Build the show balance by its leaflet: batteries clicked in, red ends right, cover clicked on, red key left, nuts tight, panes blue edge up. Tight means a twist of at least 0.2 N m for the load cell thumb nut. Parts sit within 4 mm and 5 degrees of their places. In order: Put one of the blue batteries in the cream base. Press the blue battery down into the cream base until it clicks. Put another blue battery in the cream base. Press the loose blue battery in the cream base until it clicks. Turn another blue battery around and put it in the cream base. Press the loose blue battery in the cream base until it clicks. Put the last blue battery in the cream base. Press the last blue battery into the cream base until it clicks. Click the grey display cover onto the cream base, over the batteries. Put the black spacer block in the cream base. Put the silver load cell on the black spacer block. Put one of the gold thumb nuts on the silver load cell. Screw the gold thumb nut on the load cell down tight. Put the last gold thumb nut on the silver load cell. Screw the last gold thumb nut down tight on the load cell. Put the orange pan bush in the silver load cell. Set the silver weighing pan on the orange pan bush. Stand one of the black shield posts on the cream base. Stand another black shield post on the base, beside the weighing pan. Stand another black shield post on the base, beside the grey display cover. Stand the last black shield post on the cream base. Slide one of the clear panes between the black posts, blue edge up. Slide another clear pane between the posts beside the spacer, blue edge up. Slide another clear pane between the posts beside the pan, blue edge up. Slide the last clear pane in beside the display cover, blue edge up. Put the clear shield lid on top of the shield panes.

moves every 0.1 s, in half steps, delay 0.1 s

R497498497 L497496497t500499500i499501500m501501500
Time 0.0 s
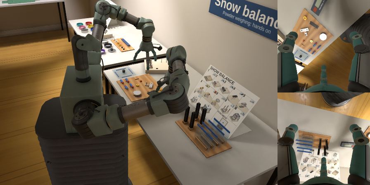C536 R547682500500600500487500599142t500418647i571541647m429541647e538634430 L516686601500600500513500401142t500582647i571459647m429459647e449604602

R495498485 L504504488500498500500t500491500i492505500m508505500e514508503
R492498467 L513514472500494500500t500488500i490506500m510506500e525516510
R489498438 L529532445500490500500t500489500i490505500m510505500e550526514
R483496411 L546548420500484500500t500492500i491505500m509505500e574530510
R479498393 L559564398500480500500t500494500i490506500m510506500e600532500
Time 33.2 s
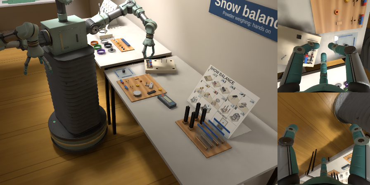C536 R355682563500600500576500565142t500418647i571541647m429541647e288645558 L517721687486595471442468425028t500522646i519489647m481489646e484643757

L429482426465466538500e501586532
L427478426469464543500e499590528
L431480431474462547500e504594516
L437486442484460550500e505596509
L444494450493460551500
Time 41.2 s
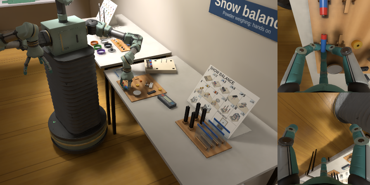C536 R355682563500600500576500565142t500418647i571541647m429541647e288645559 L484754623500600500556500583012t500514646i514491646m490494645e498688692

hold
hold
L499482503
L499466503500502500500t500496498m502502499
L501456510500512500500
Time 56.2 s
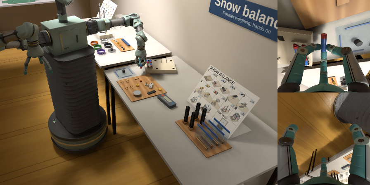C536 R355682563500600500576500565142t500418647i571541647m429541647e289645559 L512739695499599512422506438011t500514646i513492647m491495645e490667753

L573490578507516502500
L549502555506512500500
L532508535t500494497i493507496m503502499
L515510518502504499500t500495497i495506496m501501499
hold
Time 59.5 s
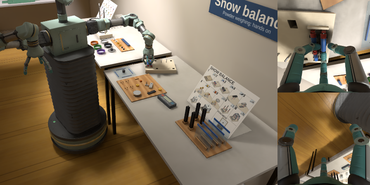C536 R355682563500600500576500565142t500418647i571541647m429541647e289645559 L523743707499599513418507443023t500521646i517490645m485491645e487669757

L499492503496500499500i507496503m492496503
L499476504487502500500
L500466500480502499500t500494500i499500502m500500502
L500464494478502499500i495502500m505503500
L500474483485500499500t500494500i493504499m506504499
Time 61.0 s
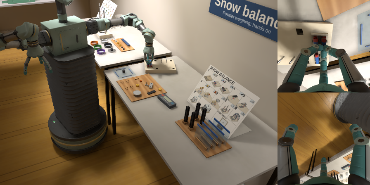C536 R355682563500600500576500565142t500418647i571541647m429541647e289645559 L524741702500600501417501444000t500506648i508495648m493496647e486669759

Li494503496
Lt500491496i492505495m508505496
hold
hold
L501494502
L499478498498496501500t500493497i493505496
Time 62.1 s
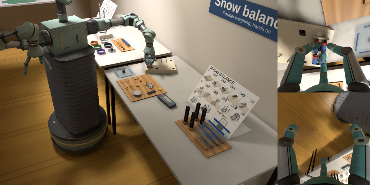C536 R355681563500600500576500565142t500418647i571541647m429541647e288645559 L525738695500600500435500424055t500535649i531482649m469482649e490666753

L507502406500396500500i511494498
L509502406499396498500m496498499
L507500406499396498500t500501500
L507500406499394498500e529496409
L507500406499394498500e526498406
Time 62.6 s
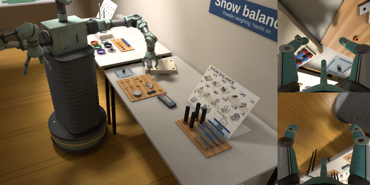C536 R355682563500600500576500565142t500418647i571541647m429541647e288645559 L527739675500600501506501400092t500554646i547473647m453473647e497664735

L507500406499394498500e523500403
L507500406499396498500
L507500406497396499500
L507502406497394499500
L509502406499394498500
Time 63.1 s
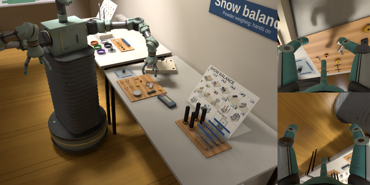C536 R355682563500600500576500565142t500418647i571541647m429541647e288645559 L529740655500600500574500433092t500554647i547473647m453473647e501665715

L509502406500394500500
L509502407500396500500
L507500408499396498500
L507500408499396498500
L506500411499400498500
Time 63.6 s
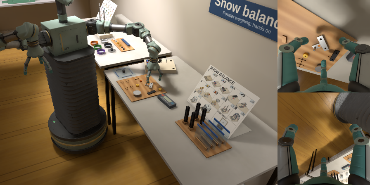C536 R355682563500600500576500565142t500418647i571541647m429541647e288645559 L531741634500600501600500505092t500554647i547473647m453473647e500669694

L505500426499416498500
L502500446499438498500
L501500472499464498500
L500498489
hold
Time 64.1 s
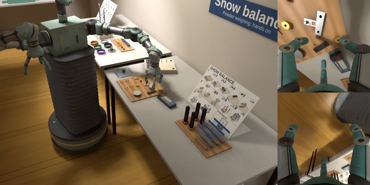C536 R355682563500600500576500565142t500418647i571541647m429541647e288645559 L532742621500600501585499553092t500554647i547473647m453473647e497671681

hold
hold
hold
B506499500
B517497500
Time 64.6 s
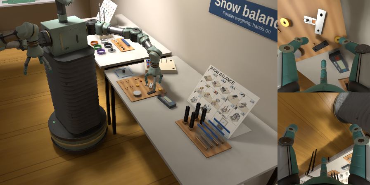C536 R355681563500600500576500565142t500418647i571541647m429541647e289645558 L533741621501600500585499553092t500554647i547473647m453473647e498671680

L499500498 B528494500
B537492500
B545491500
B549490500
B548490500
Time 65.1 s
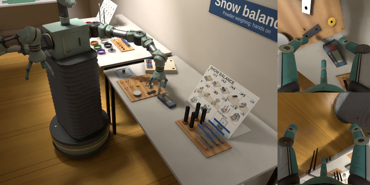C536 R366682544500600500576500565142t500418647i571541647m429541647e299645540 L543742602500600501585499553092t500554647i547473647m453473647e507671662

B545490501
B539492501
B531494500
B520496499
B509498500
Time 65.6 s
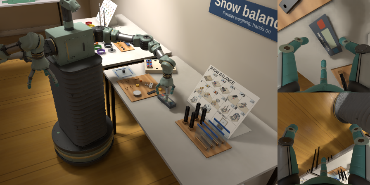C536 R375682527500600501576500565142t500418647i571541647m429541647e308645524 L552742585500600501585499553092t500554647i547473647m453473647e517671647

hold
hold
hold
hold
hold
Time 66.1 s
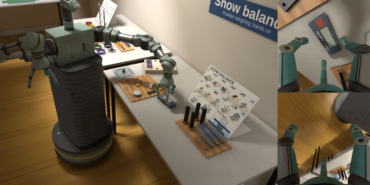C536 R375682528500600500576500565142t500418647i571541647m429541647e308645523 L552741586501600500584499554092t500554647i547473647m453473647e517671646

hold
hold
hold
hold
hold
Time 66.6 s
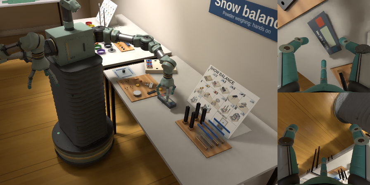C536 R375682527500600500576500565142t500418647i571541647m429541647e308645523 L552741585501600500584499553092t500554647i547473647m453473647e517671646

hold
hold
L499518509
L501538515
L502552516498498501500
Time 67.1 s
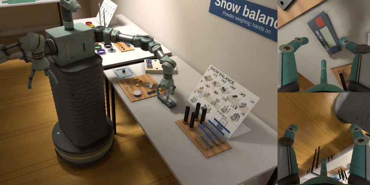C536 R375682527500600500576500565142t500418647i571541647m429541647e308645523 L552744586501600501585499553092t500554647i547473647m453473647e517673646

L501550515
L501542508
L498534505
L497520503
hold
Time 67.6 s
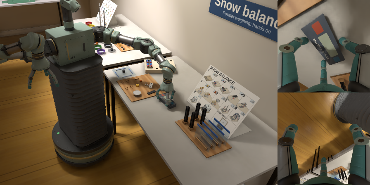C536 R375682527500600500576500565142t500418647i571541647m429541647e308645523 L553754588500600500584500554092t500554647i547473647m453473647e517678647

L499500503
Lt500496500i497502500m503502500
Lt500488500i490506500m510506500
Lt500488500i490506500m510506500
Lt500488500i490506500m510506500
Lt500502500i501500500m510506500
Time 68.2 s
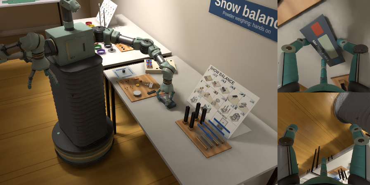C536 R375682527500600500576500565142t500418647i571541647m429541647e308645523 L553754588500600500584500554076t500546647i540476647m460476647e517678647

Lm510507500
Lt500492498i492506498m506505498
Lt500475494i474515492m518512493
Lt500463489i462522484m530520485
Lt500462487i466523483m533524482
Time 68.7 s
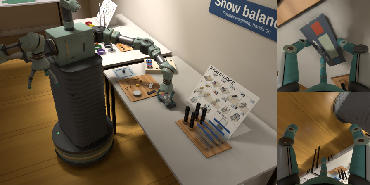C536 R375682527500600500576500565142t500418647i571541647m429541647e308645523 L553754588500600500584500554064t500546646i530479645m469478646e517678647

Lt500458485i477525486m527526484
Lt500461486i491526491m513526489
Li497527494m505527493
Li485522488m515522488
hold
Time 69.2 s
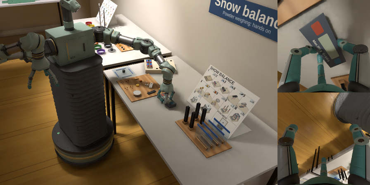C536 R375682527500600500576500565142t500418647i571541647m429541647e308645523 L553754588500600500584500554046t500546646i513480641m488480641e517678647

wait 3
L498496501
hold
hold
L497476503
L496458506
L494446524500502500500
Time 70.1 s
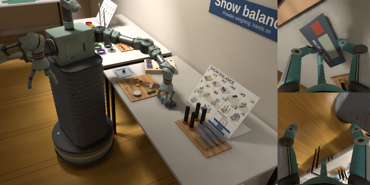C536 R375682527500600500576500565142t500418647i571541647m429541647e308645523 L553751588500600500584500554046t500546646i512479641m488479641e517677648

L487448547500506500500
L479456584500510500500
L472466616500514500500
L467474639500516500500
L463480647500518500500
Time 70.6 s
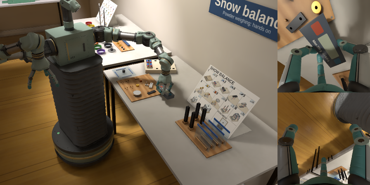C536 R375682527500600500576500565142t500418647i571541647m429541647e308645523 L549743605501600500588499548046t500546646i512479641m488479641e521670670

L464482649500518500500
L462482649503518501500
L464482649503518501500
L461482648501518502500
L462482649500518500500
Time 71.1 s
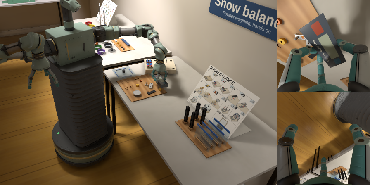C536 R375682527500600500576500565142t500418647i571541647m429541647e308645523 L541740637501600500594499535046t500546646i512479641m488479641e516668703

L461482648500518500500
L463482647502518499500
L463482647503518501500
L463480647502520499500
L463480647500518500500e401518610
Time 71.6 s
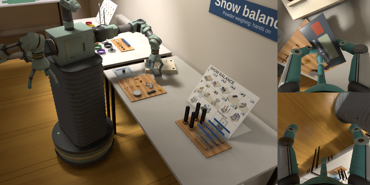C536 R375682528500600500576500565142t500418647i571541647m429541647e308645523 L533736669501600500597499522046t500546646i512479641m488479641e500670731

L463482647500518500500e398518600
L463484647501518502500e394512591
L463486641502518499500e396506578
L466490631502516499500e402500565
L471500604502512499500e421500547
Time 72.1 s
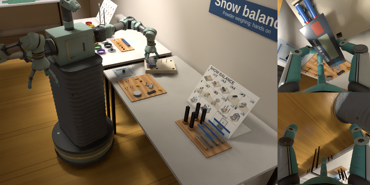C536 R375682528500600500576500565142t500418647i571541647m429541647e309645523 L526733700502600499600498509046t500546646i512479641m488479641e477673751

L481512577502510499500
L488522545
L492528526
L495522510
hold
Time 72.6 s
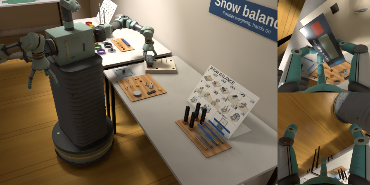C536 R375682527500600500576500565142t500418647i571541647m429541647e309645523 L524738710502600500600498505046t500546646i512479641m488479641e469673756

hold
hold
L498496501
hold
L499496498
L500498494499500498500
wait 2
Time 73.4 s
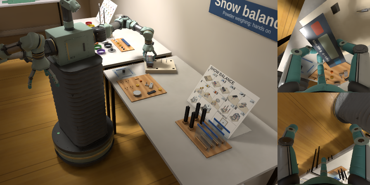C536 R375682527500600500576500565142t500418647i571541647m429541647e309645523 L524739710503600500600497505046t500546646i512479641m488479641e469673755

L499504498499500498500
L497514499
L497524499
L498530501
L498524501
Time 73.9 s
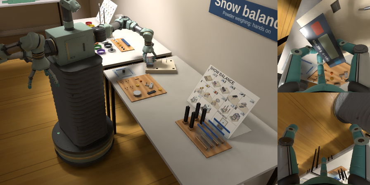C536 R375682527500600500576500565142t500418647i571541647m429541647e309645523 L524742709503600500600497505046t500546646i512479641m488479641e469674755

L498514501
hold
hold
hold
L498508501
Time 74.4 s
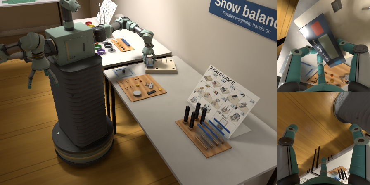C536 R375682527500600500576500565142t500418647i571541647m429541647e309645523 L524744709504600500600496505046t500545646i512479641m489479641e469675755

L498516501e505512496
L498524501
L498530501
hold
hold
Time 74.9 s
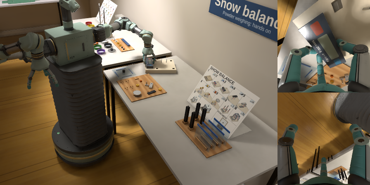C536 R374682527500600500576500565142t500418647i571541647m429541647e309645523 L524745709506600500600494505046t500545646i511479640m490479640e469676755

L499526503
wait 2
L497516503
L497506503
L498496501
L498490501
L498490501
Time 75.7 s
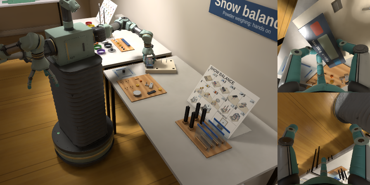C536 R375682527500600500576500565142t500418647i571541647m429541647e309645523 L524745709505600500600495505046t500544646i511478640m490478640e469676755

hold
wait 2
Lt500467491i488517491m512517491
Lt500483500i499511501m502511501
Lt500507506i525495510m476495510
Lt500532502i546483509m454483509
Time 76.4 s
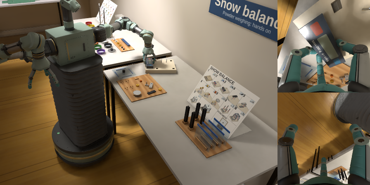C536 R375682528500600500576500565142t500418647i571541647m429541647e309645523 L524744709504600500600496505048t500545647i511477643m488477643e469675755

Lt500534499i549483505m451482505
Li539486496m463488497
Lt500511497i522494495m478494495
Lt500505498i512497496m488497496
Lt500504498
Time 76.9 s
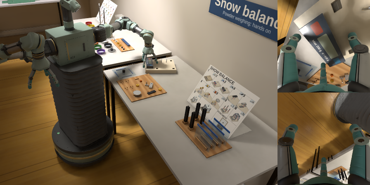C536 R375682527500600500576500565142t500418647i571541647m429541647e309645523 L524744709503600500600497505142t500580648i568460648m433460648e469675755

L496496501t500497500i499501499m501501499
L497482499t500485500i490506500m509506500
L495468493i490506500m509506500
L491466469500504500500t500490499i491506499m509505499
L484476442500508500500t500495499i491505499m508505499e527502486
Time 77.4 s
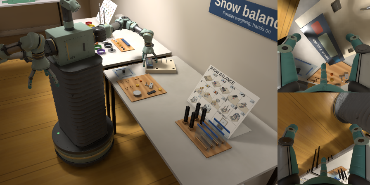C536 R375682528500600500576500565142t500418647i571541647m429541647e309645523 L524741709503600500600497505123t500568647i561465647m439465647e470674755

L475488405500512500500t500496500i490506500m509505500
L467496378501516502500t500496500i489506500m510506500
L463500360501518502500t500494500i489506500m510506500
L461500355501518502500t500493500i490506500m510506500
L464500351501518502500t500492500i489506498m510506500
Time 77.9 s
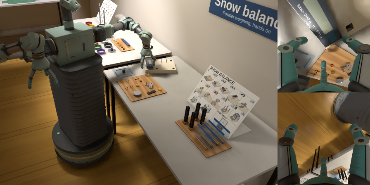C536 R375682527500600500576500565142t500418647i571541647m429541647e309645523 L518740686503600500600497494096t500560646i546473646m453473647e485673745

L468500352499520503500t500492500i490506494m510506496
L477500351499520503500t500491500i490506491m510506492
L485500350498522501500t500491500i489507488m511506488
L497500348498522501500t500489496i491505492m511506490
Re500500500 L507500349498522501500t500488492i496502495m504502494e583478345
